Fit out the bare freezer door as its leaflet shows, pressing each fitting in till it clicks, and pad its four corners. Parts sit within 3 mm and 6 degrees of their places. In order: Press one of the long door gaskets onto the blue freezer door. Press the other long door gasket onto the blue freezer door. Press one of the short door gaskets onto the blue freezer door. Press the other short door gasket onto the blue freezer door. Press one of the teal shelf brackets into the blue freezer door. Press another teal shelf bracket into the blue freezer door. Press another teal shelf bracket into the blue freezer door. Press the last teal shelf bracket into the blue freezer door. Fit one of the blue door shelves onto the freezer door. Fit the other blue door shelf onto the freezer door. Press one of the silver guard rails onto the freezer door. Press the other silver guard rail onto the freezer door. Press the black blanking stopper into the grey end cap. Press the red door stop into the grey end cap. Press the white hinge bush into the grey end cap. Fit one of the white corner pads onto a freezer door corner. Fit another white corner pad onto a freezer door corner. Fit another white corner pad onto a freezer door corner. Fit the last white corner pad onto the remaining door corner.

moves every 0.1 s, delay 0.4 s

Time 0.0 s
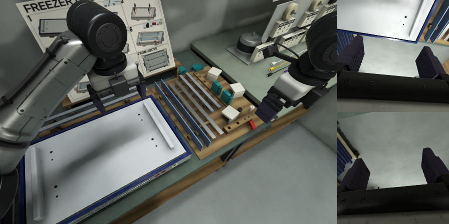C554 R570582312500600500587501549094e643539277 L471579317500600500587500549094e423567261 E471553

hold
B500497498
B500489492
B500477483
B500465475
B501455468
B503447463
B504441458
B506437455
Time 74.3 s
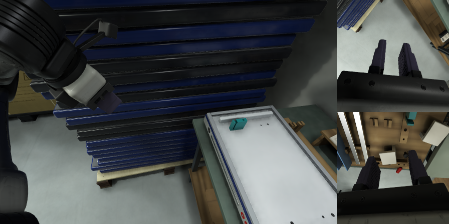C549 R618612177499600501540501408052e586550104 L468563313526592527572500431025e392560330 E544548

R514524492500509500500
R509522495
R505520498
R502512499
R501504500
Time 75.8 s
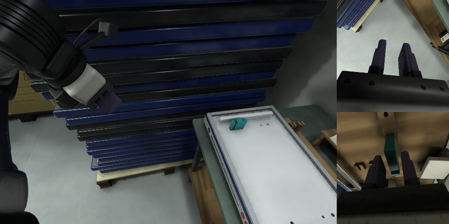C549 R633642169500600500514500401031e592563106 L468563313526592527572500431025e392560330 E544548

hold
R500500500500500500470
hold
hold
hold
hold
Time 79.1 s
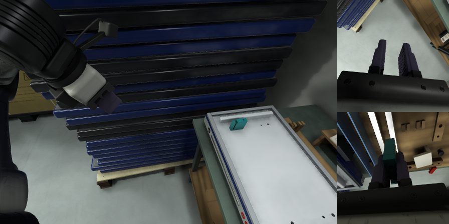C549 R617617201500600500514500401015e603593124 L468562313526592528572500431025e392560330 E544548

R476499550e511489550
R476500550e509484549
R476501550e507479548
R477503549e503483547
R479505546501499500500e498495546
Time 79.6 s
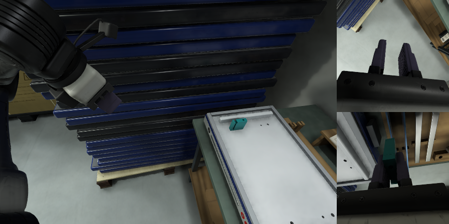C549 R605617229501600500514500401015e612595152 L469563313526592528572500431025e392560330 E544548

R480509540
R484513532
R489516523
R493519514
R496516506
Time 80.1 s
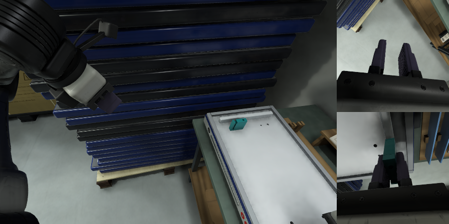C549 R591619258501600500515500401015e614587178 L469563313526592528572500431025e392560330 E544548

hold
R500501500
hold
hold
R496502500
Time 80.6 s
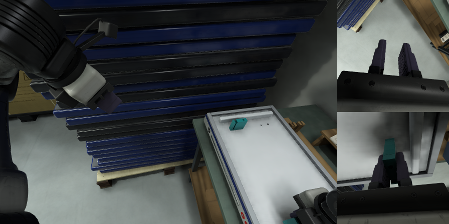C549 R587627267501600500515500401015e611592189 L468562313526592528572500431025e392560330 E544548

R494505499
R495505499
R498504499
R500505500
R501506500500501500500
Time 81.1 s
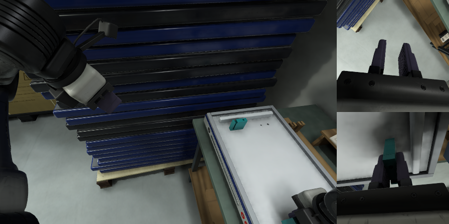C549 R586627267501600500515500401015e611593190 L469562313526592527572500431025e392560330 E544548

R500504500
hold
hold
R500499499
R501497499
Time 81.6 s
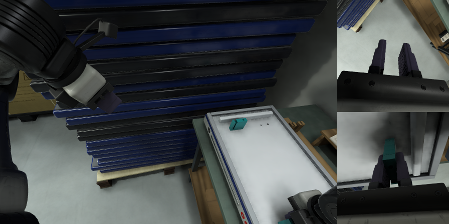C549 R585630266500600500515500401015e611594189 L468562313526592527572500431025e392560330 E544548

hold
R501499501
R501500501
R500500502
R499500501
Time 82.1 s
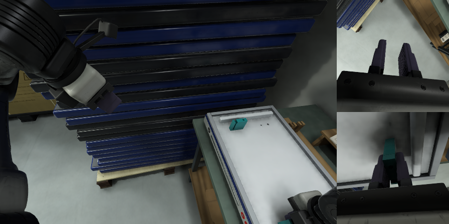C549 R585630266500600501515501401015e611594189 L468562313526592527572500431025e392560330 E544548

R499501500
hold
R500502500
R501502500
hold
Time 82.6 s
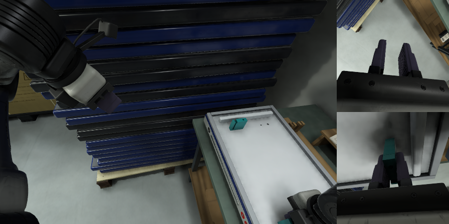C549 R585630266500600500514500401015e611594190 L469562313526592527572500431025e392560330 E544548

hold
hold
R500504500
R500507500
R500507500
hold
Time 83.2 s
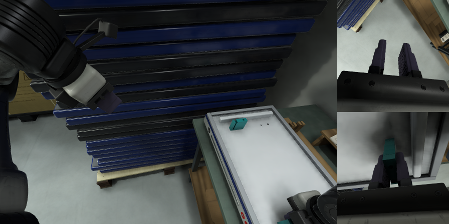C549 R585631266500600500514500401015e611595189 L468562313526592527572500431025e392560330 E544548

hold
R501504500
R500502500
R500501500
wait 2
R500501500500500500515
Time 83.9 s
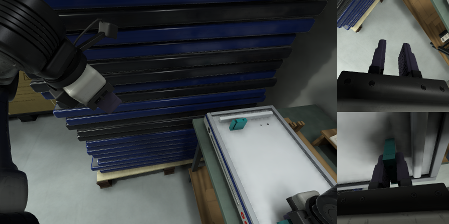C549 R585631266500600500514500401015e611595189 L468563313526592527572500431025e392560330 E544548

R500501500500500500510
hold
hold
hold
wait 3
R500490500
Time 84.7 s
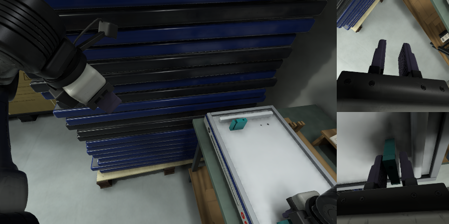C549 R585631266500600500514500401025e611595189 L469562313526592527572500431025e392560330 E544548

R500480499
R500475499
R501476498e503485500
R500475496500499499500e504480499
R500472493500498499500e506472494
R500465490500497499500e506469492
R500457489501496498500e505463491
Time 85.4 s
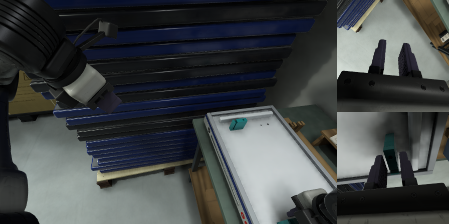C549 R585625266501600501514501401025e611592190 L469562313526592527572500431025e392560330 E544548

R500452488501496498500e503455490 Le499500500
R500450487500496498500e501453490
R500450486500496497500e499454487
R500450485500496497500e497457486
R500451483500495497500e495459484
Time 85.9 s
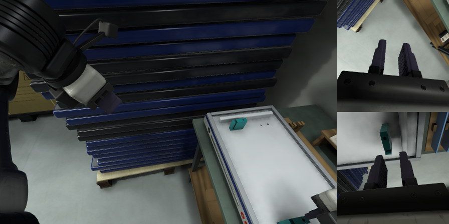C549 R585607262503600502519501402025e614577187 L469563313526592527572500431025e392560330 E544548

R500452481501494497500e493459480
R500456478501494497500e493464476
R500464475501493497500e493471473
R500477473501492496500e494480470
R500488470502491495500e497492468
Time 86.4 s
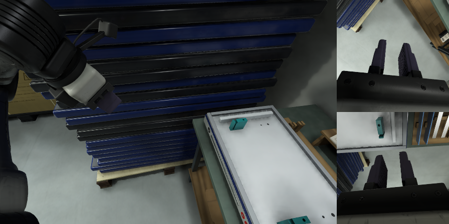C549 R585580254508600503527500404025e613553180 L468562313526592527572500431025e392559330 E544548

R500495465502490494500e499502464
R500498460503489494500
R501499455504487493500
R501499451504485493500
R500500451504485493500
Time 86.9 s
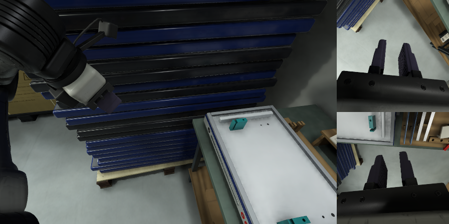C549 R585564242514599507538501408025e610540164 L468562313526592527572500431025e392559330 E544548

R498500453505486493500
R497500458505488494500
R497500465503491496500
R499500480501495498500
hold
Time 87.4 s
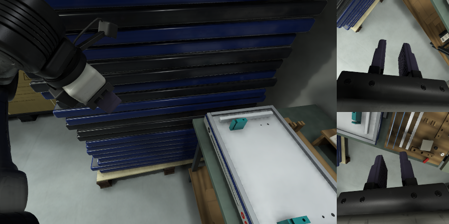C549 R585563216524595520562501421025e607548138 L468562313527592527572500431025e392559330 E544548

R500500500500500500500
R500500501
R500500500
B500499497
B499499491
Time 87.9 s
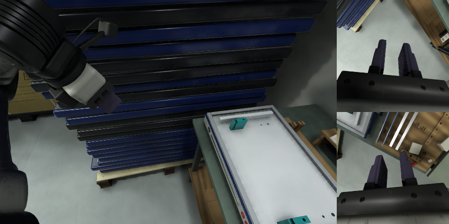C549 R584563201527592528572500431025e602556121 L468562313526592527572500431025e392559330 E544548

B498498484
B498496478
B497495471
B495495465
B495493459
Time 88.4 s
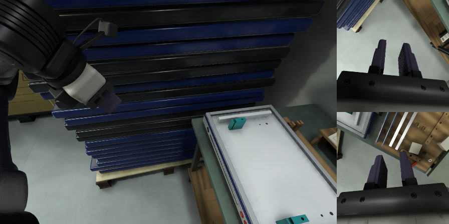C549 R584563201527592528572500431025e601556120 L468562313526592528572500431025e392559330 E544548

B495491454
B494491449
B494489444
B494487439
B494486434
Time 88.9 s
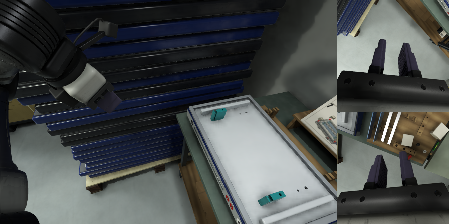C549 R584563201527592528572500431025e602556121 L468562313526593527572500431025e392559330 E544548

B494484430
B494482426
B495481423
B496480421
B497478418
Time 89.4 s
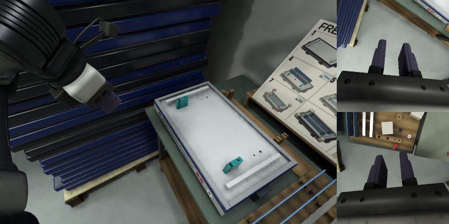C549 R584563201527592528572500431025e602556121 L469562313526592527572500431025e392559330 E544548

B498477416
B499477415
B501476415
B503476414
B504477415
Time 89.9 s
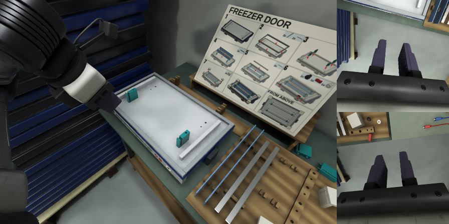C549 R584563201527592529572500431025e602556121 L468562313526592527572500431025e392559330 E544548

B505477415
B507478416
B508479418
B508481421
B509483423
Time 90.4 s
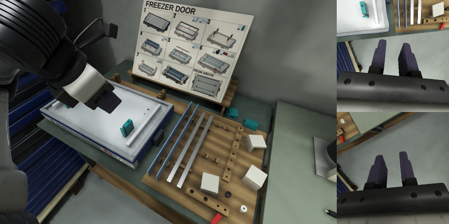C549 R584563201527592529572500431025e600556117 L469562313526592527572500431025e397559332 E544548

B510484425
B510485429
B510487433
B510489437
B509491442
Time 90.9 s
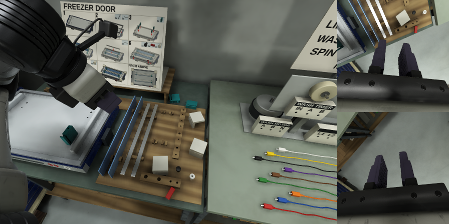C549 R584563201527592528572500431025e600556117 L469562313526593527572500431025e396559332 E544548

B508492447
B507493453
B507495459
B506496464
B504496470
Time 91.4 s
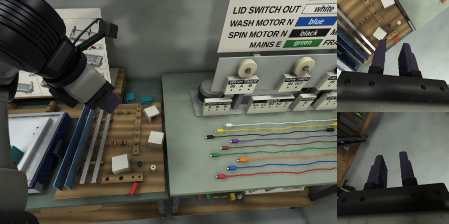C549 R584563201527592529572500431025e602556121 L469562313526592527572500431025e392559330 E544548

B504497476
B503499483
B502499490
B500499496
hold
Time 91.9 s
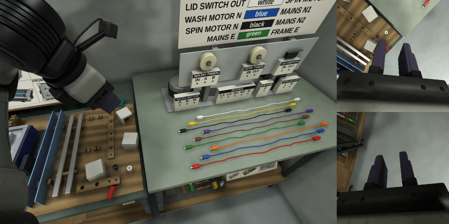C549 R584563201527592529572500431025e602556121 L469562313526592528572500431025e392560330 E544548

hold
hold
hold
hold
L497506507500495501539
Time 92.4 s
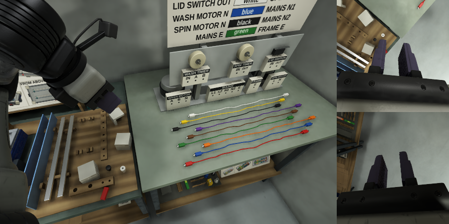C549 R584563201527592528572500431025e602556121 L469562313526592527572500431025e392559330 E544548

L494511516500490501500
L492515522499486502500
L490518526499484502500
L489521527500482502500
L489521528500481502500
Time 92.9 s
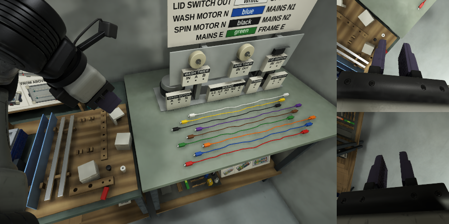C549 R584563201527592528572500431025e602556121 L468563315525593528574500433025e391560330 E544548

L489521528499481502500
L489520526499481502500
L488521525499481502500
L488521525499481502500
L488521524499481502500
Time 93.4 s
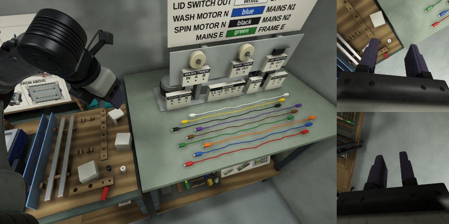C549 R584563201527592528572500431025e602556121 L463573328513594533591502458054e385565327 E544548

L488521523498481502500
L488521522498481502500
L488521521498481501500
L488521519499481501500
L487521518498482501500
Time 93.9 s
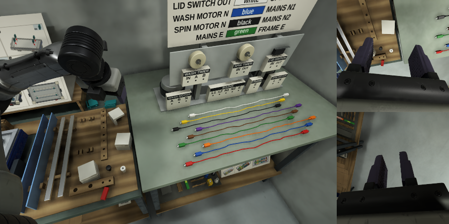C549 R584563201527592528572500431025e602556121 L457583340499595532599505489064e381569324 E544548

L487521518498482501500
L487521519498481501500
L488521520498481501500
L489521520498481501500
L489520520498481500500
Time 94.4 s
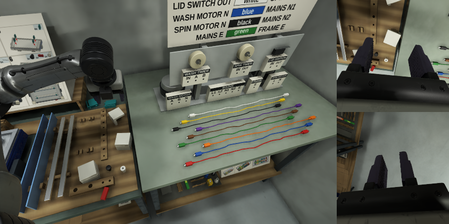C549 R584563201527592528572500431025e602556121 L450596352485596525596508527064e380571323 E544548

L488520521498481500500
L488521522498481500500
L489521522498482500500
L490521522498482500500
L491521522498481499500
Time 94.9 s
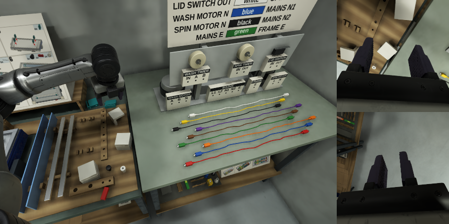C549 R584563201527592528572500431025e602556121 L443608363476596513580511559064e381573324 E544548

L491521522498481499500
L491521523498481499500e511503508
L491521523498482499500e511502507
L490520523499482499500
L490521522499481499500
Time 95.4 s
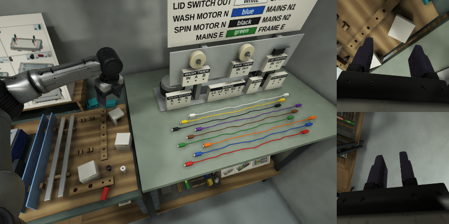C549 R584563201527592528572500431025e602556121 L437619375474597500555515582064e384575326 E544548

L491521522499481499500
L491521522498482498500
L491521522499482498500
L492519520499482498500
R500500499 L493517518499483499500
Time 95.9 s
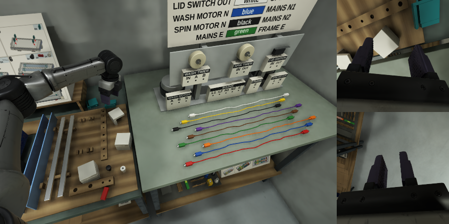C549 R584563201527592528572500431025e602556121 L432630387478597488523517596064e391577331 E544548

L495515514500486499500
L497513510500490499500
L497516508500495499500
L497518507
L498513504
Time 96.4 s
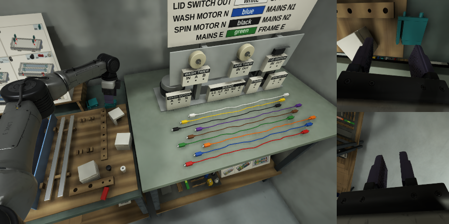C549 R584563201527592528572500431025e602556121 L428641398487597478490520597064e401582335 E544548

hold
hold
hold
hold
L500506502501500500500
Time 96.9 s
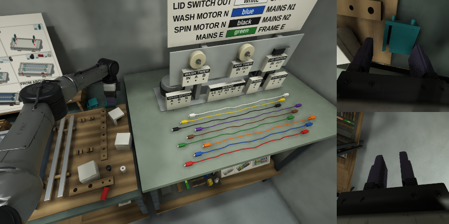C549 R584563201527592528572500431025e602556121 L427649402490597477481521596064e408587337 E544548

L500511503502500500500
L501513502
L500511501
L500507500
hold
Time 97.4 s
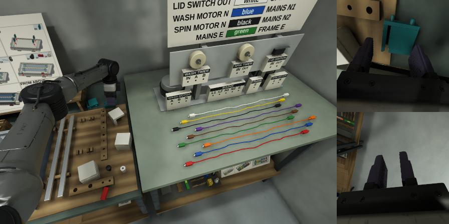C549 R584563201527592528572500431025e602556121 L426650402490597478482520596064e408587337 E544548

L500500500
L500500500500500500460
L500500500500500500460
L500500500500500500460
hold
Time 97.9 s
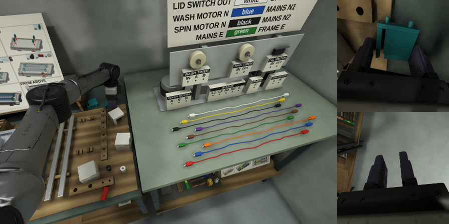C549 R584563201527592528572500431025e602556121 L427655403490597479482519596064e410589337 E544548

hold
L500500500500500500460
L500498500500500500490
L500491500500500500490
L500483501500500500490
L500477501
L500473500e492485499
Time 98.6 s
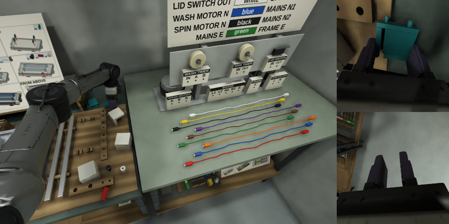C549 R584563201527592528572500431025e602556121 L427655403490597479482519596055e410589337 E544548

L500466499
L500458500
L500451500
L500447500
L501448497
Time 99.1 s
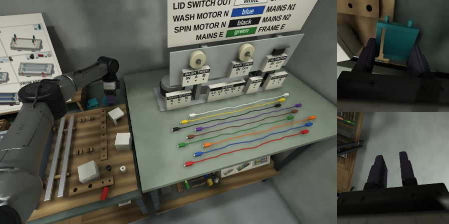C549 R584563201527592528572500431025e602556121 L427645403490597479482519597055e407585337 E544548

L501452491
L500463479
R500500500 L500475466
L501488454
L502497447
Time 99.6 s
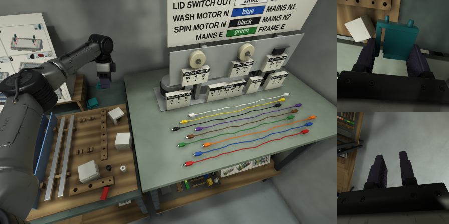C549 R584563201527592528572500431025e602556121 L427619402491597479482519597055e403576336 E544548

L502501444
L502501443
L503501444
L503501444
L503501446
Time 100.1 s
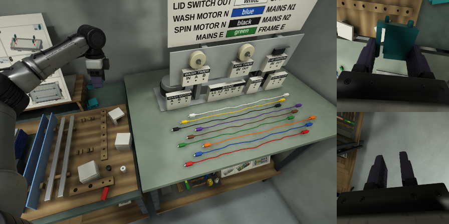C549 R584563201527592528572500431025e602556121 L427607383490597480482518597055e385573327 E544548

L502501449e479500479
L502501455e482502482
L502500463
L502500478
hold
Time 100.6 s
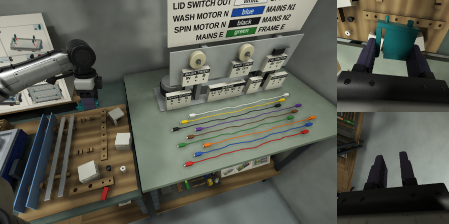C549 R584563201527592528572500431025e602556121 L428607354490597480482518597055e369571314 E544548

hold
hold
hold
hold
B497502503
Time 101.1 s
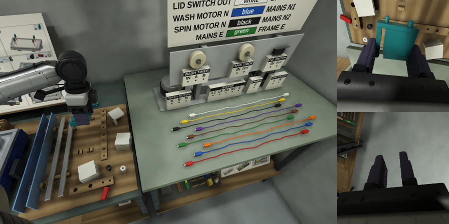C549 R584563201527592528572500431025e602556121 L429607338490597479482519597055e364571307 E544548

R500500501 B489508511
B476515522
B464521533
B456528541
B452533546
B451535547
